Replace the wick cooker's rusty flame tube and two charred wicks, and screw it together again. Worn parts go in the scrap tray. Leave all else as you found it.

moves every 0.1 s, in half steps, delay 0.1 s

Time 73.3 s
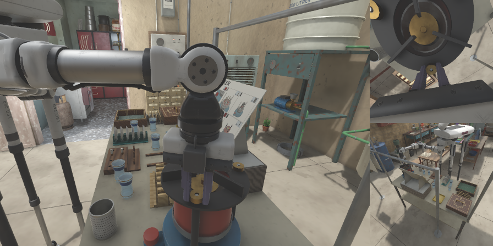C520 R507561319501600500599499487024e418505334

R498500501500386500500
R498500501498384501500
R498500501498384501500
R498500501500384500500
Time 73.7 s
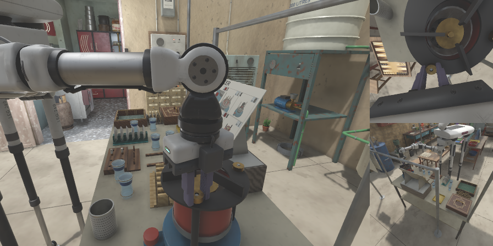C520 R507561319500600500583500556024e418506334

R498500501500384500500
R498500501500384500500
R498500501498384501500
R498500501498384501500
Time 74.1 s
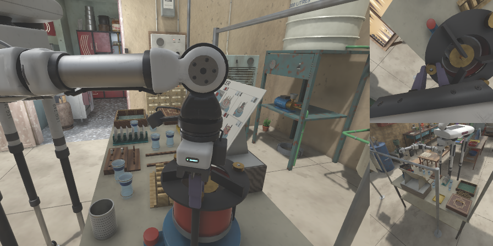C520 R507561319500600500514500599024e418508334

R498500501500384500500
R498500501500384500500
R498500501498384501500
R498500501498384501500
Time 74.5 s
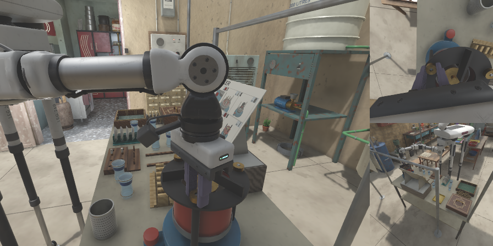C520 R507561320500600500436500577024e418509334

R498500501500386500500
R498500501500386500500
R498500501500384500500
R498500501500384500500
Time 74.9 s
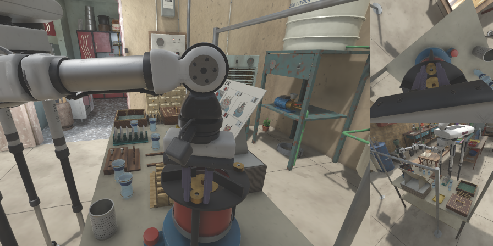C520 R507561320500600500400500494024e418510333

R498500501500384500500
R498500501498386501500
R500500500498386501500
R500500500500394500500
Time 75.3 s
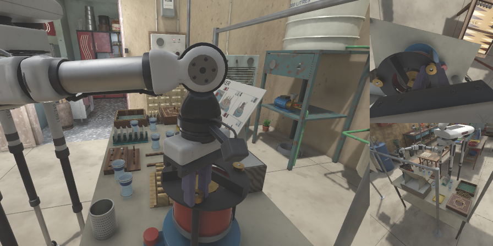C520 R507561320501600499430500429024e418511333

R500496500501432502500
R498492501
R498492501500496500500
hold
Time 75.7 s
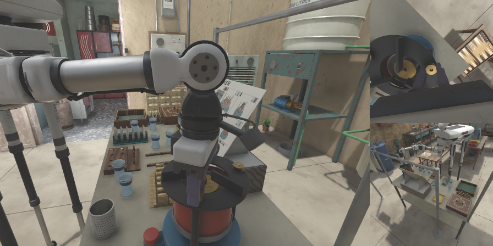C520 R507560320500600500464500407024e418511333

hold
hold
R499482503
R498466507
R496450531
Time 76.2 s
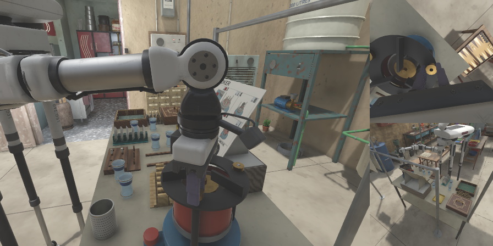C520 R507559320500600500464500407024e418511333

R495446557
R494454583500498500500
R493466598500496500500
R492482605501496502500
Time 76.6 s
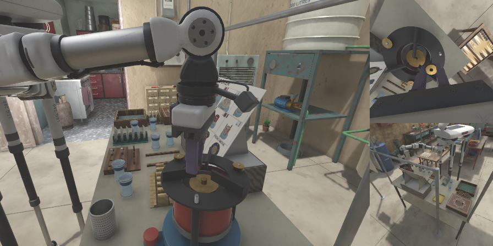C520 R506549331501600500465500406024e417505334

R490496608501496502500
R491514610502496499500
R491526610502496499500
R493538605503496501500
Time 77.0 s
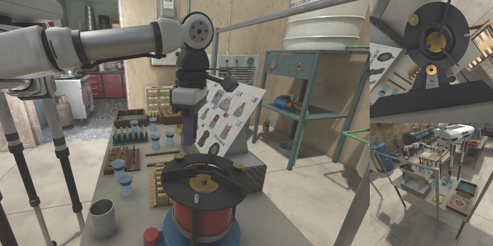C520 R504548356501600499468500405024e418504335

R495548598501496502500
R496560589500496500500
R495570580500496500500
R498584565502496499500e527548509
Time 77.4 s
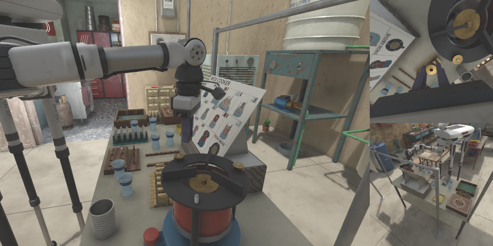C520 R504557375500600499470499405024e422507337

R502594546502496499500
R506604528502496499500
R508608516500496500500
R506610506500496500500
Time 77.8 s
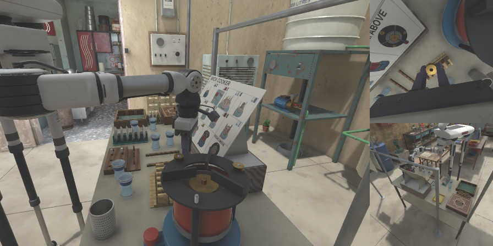C520 R504580385500600500473500404024e428520339

R504610501499496498500
R503604497499496498500
R501592497
R501572497
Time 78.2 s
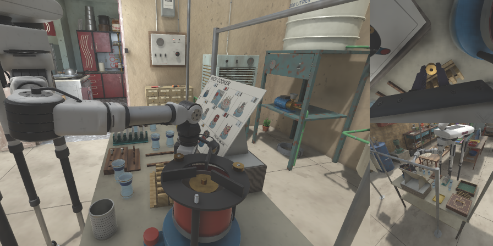C520 R505601386500600500476500403024e429529340

R500554500
R500538500
R498528501500500500518
R500514500
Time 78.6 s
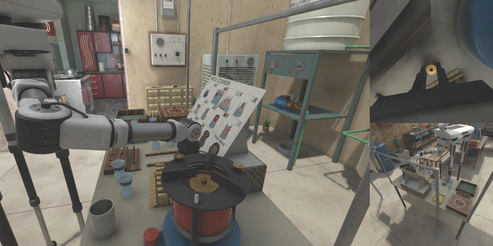C520 R505613386500600500476500403024e429535341

R500506500
hold
hold
hold
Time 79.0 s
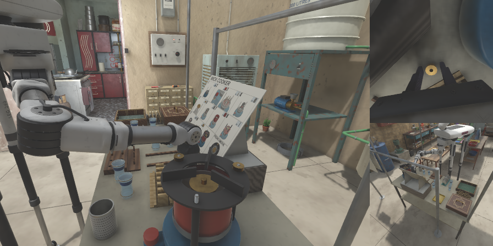C520 R505615386500600500476500403042e429536341

R500478500
R500454500500506500500
R499434498500530500500e495478493
R499428498500558500500e495476493
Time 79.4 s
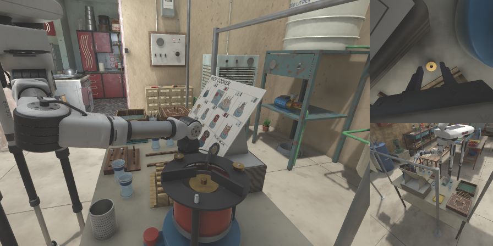C520 R505609386500600500472500404042e429534340

R501432497500580500500
R504438499500592500500
R504444499500598500500
R504446499500600500500
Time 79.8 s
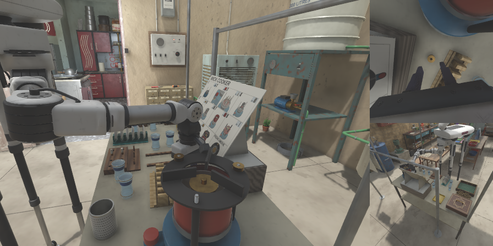C520 R506595385500600500423500437042e428528339

R504448499500600500500
R503448497500600500500
R505450496500600500500
R509450495502600499500
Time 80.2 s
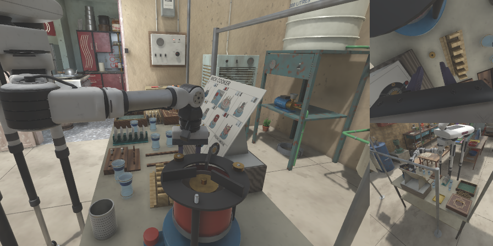C520 R506584385500600500400500505042e428522339

R509452497502600499500e501482502
R509450495500600500500
R509452495500600500500
R511450494500600500500
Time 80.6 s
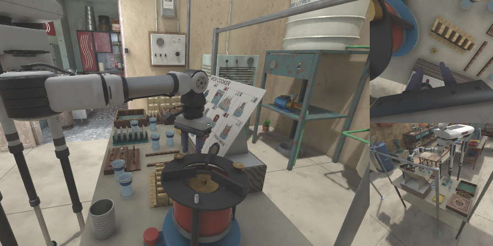C520 R509572383500600500436500577042e429515340

R512450493500598500500
R514450493500598500500
R515452488500600500500
R517454483500600500500
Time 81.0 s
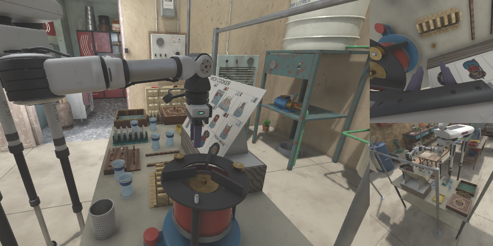C520 R511562382500600500495500600042e430510341

R520458480500600500500
R522462477500600500500
R525466474500600500500
R528472466500600500500
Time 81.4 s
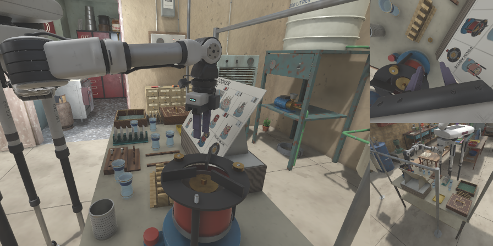C520 R516553376500600500570500571042e432502345

R529480462500600500500e511490513
R529486457500598500500
R527494458500598500500
R527498456500600500500
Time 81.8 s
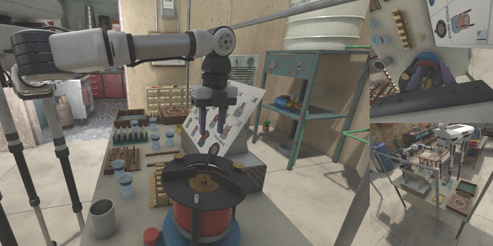C520 R521549369500600500599500515042e434501347

R525502457500600500500
R527504456499600498500
R526508454497600499500
R526508454498598501500
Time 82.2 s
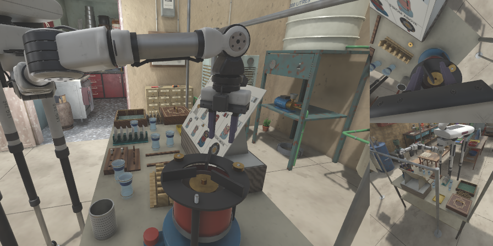C520 R526550360500600500583500444042e436500350

R525512451500592500500
R526516450499580498500
R524518455499558498500
R519514465500534500500
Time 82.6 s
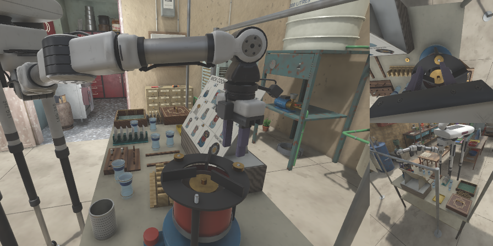C520 R532553349500600500534500406042e441502355

R510508479500514500500
R504502492
hold
hold
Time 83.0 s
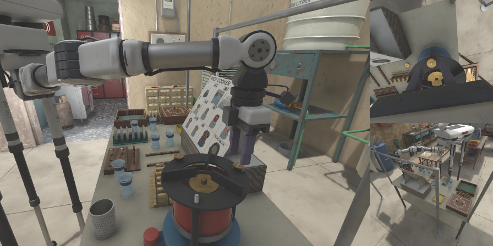C520 R533554345500600500524500403042e444504358

hold
hold
R502516499
R502534499
R502540499
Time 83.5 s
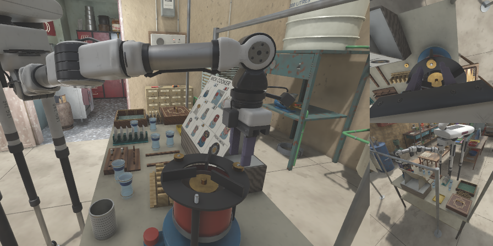C520 R534556345500600500524500403042e444505358

R502534499
R500518500
hold
hold
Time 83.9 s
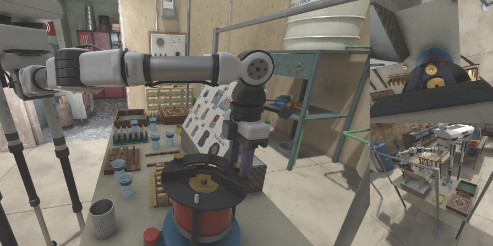C520 R534562345500600500524500403042e444508357

hold
R501500502
R499500503500500500460
R499500503500500500460
R500500500500500500460
